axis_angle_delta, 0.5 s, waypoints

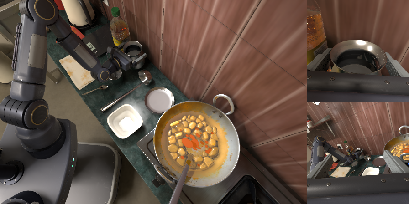R 348 -61 427, 21 97 -7, 92 -22 -33, 110. L 377 615 111, 60 78 -15, 79 -61 0, 110. Camera 520 28 841, -4 39 -92, 100 8 0

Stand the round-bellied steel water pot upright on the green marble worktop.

right position: 0.0 0.0 0.0; rotation: 0.79 -0.62 0.02 0.1
left position: -4.6 -5.8 2.7; rotation: -0.95 0.28 0.12 0.1
